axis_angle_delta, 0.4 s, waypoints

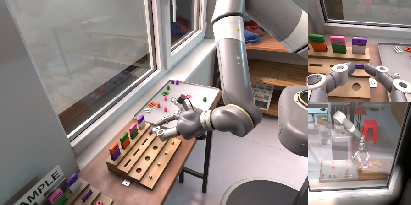R 529 206 77, 90 -5 -43, -5 -100 1, 16, tips 0 -21 176, 30 124 157, 0 19 178, -30 125 157. Camera 271 692 552, 40 -72 -56, -90 -44 -8

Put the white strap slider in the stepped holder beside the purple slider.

position: 0.3 -0.4 1.9; rotation: 0.57 0.61 -0.55 3.0; thumb: 0.0 0.0 0.0; index: 0.0 -0.1 0.1; middle: 0.0 0.0 0.0; ring: 0.0 0.0 0.0
